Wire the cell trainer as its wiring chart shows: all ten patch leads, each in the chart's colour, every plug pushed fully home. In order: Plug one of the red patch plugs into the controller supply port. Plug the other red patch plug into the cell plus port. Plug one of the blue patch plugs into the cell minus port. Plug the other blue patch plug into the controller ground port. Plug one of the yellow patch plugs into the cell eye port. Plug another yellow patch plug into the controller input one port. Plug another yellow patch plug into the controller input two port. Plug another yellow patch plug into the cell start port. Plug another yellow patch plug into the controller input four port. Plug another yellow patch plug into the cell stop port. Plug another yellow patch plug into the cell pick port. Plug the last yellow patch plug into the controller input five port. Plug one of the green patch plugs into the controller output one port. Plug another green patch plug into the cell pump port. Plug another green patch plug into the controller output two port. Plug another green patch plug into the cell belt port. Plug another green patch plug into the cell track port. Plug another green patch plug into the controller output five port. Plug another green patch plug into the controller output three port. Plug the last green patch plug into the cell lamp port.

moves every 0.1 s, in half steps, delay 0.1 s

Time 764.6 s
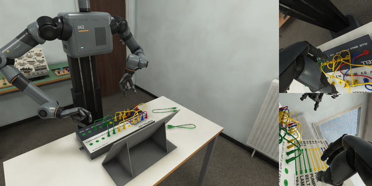C528 R429644435569566470572442538025t517526623i525567625m506567624r487540567e320566462 L488630499528584454580453463054t517502625i528406627m506456574r487460566e495583595

R521450508482484510500 L561498523512532496500t500493496e540476496
R522448506479484511500 L561500526513532494500t500491490i500506492
R524448507479484511500 L563504527513532494500t500488485i499511485
R525450509479484511500 L565506528513532494500t500490487i499511485
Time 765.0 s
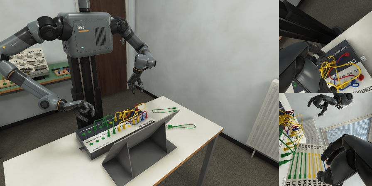C528 R433633437567567467571455554025t517526623i525567625m506567624r487540567e318560458 L501630505520587455566454441039t517491618i527415621m506456575r487460567e504577594

R525452509479482511500 L566506526513532494500t500490492i499510491
R525452509479482511500 L570508527514532497500t500490497i499510497
R527452510479484511500 L572510528515530498500t501496499i500504499m500500499e527476491
R530452512479484511500 L577512528517530496500t500501500i500501500m500501500
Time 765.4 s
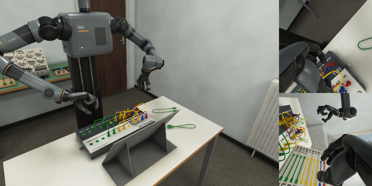C528 R439623439566567465567470569025t517526623i525567625m506567624r487540567e319553450 L515631510512591460548460422019t517478607i526429609m506456575r487460567e512570593

R530452512479482511500 L577516531517530496500t500499500i500502500m500501500
R531456510479482511500 L579518532517530496500m500500501
R533460511479482511500 L579520532517528496500t500496500m500499500
R530464512482484510500 L577522531515524498500t500496499i499505498m500500499r500500499
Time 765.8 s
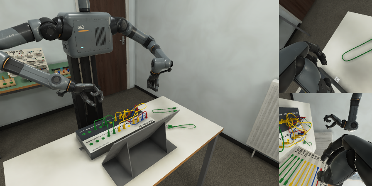C528 R446613441565567463559488580025t517526623i525567625m506567624r487540567e323544440 L532635517506595470528469409017t517477607i526431609m506457575r487460567e518564591

R525468509485488509500 L577524531515522498500t500499500i500501500m500500499r500500501
R519476507489492507500 L575526530515520498500t500498500i500503500r500500499e513498480
R513484506492494505500 L576526533515520498500t500501500i500498501r500500501
R505492503496496502500 L573528533516514501500m500500501
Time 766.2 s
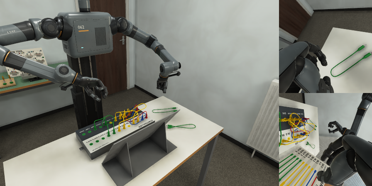C528 R451607443564566461552500585025t517526623i525567625m506567624r487540567e331536430 L549641524503598480512480403013t517475607i526434608m506456574r487460566e522562587

L573528531516508501500
R500500500 L572532528514504499500t500500501
L570532527514502499500
L563530524514500499500
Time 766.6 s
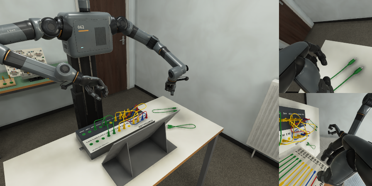C528 R451606443564566461551502586025t517526623i525567625m506567624r487540567e332535428 L565648531501600492506492401015t517475607i526432609m506456575r487460567e525562580

L551526520513500498500
L537520516508500498500
L526514511506500499500
L515508507
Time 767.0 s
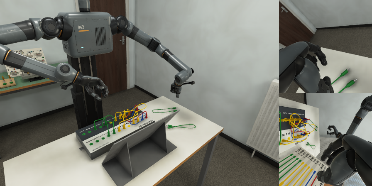C528 R452606443564566461551501586025t517526623i525567625m506567624r487540567e332535428 L575653535500600500506500400014t517475608i526432609m506456575r487460567e527565571

hold
hold
hold
hold
R500508500e500508500 L499508502e496514502
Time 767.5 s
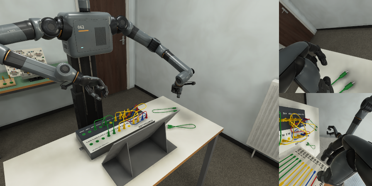C528 R452606443564566461551501586025t517526623i525567625m506567624r487540567e332535428 L576654536500600501506501400014t517475608i526432609m506456575r487460567e527565570

R500522500e500522500 L499522502e496528502
R500538500e500538500 L498538499e499538497
R500550500e499548502 L501548498e500544493
R499546497e499544502 L501546498e500542496
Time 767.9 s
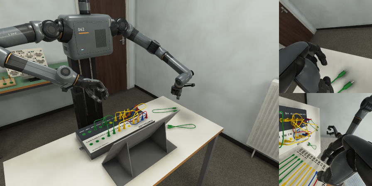C528 R452611444564566461551501586025t517526623i525567625m506567624r487540567e332540428 L576659536500600501506501400014t517475608i526432609m506456575r487460567e526570570

R500542500e500540500 L500542500e501540498
R499538502e500538500 L500538500e500538500
R499536502e500536500 L499536502e500538500
R500534500e500534500 L500534500e502536501
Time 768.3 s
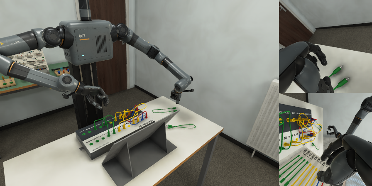C528 R452621443564566461551501586025t517526623i525567625m506567624r487540567e332549428 L576669536500600501506501400014t517475608i526432609m506456575r487460567e526579569

R500536500e500538500 L500536500e502538501
R500538500e500538500 L500538500e500540500
R500532500e500532500 L500532500e501536503
R500516500e498518499 L500516500e503526507
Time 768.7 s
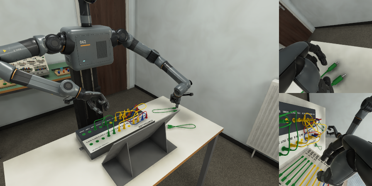C528 R452629443564566461551501586025t517526623i525567625m506567624r487540567e332557428 L576677536500600501506501400014t517475608i526432609m506456575r487460567e526587569

hold
hold
hold
hold
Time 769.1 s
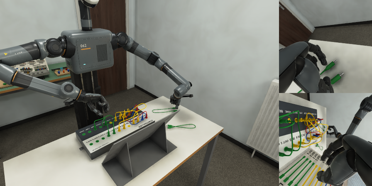C528 R452631443564566461551501586025t517526623i525567625m506567624r487540567e332559428 L576679536501600501506501400014t517475608i526432609m506456575r487460567e527591570

L500504500500498500500
L499510497500494500500t500498499i500501500r500500499
L498516496500490500500t501494498i500505498m500500498r500500498
L496518495500490500500t500499499i500501500m500500499r500500499
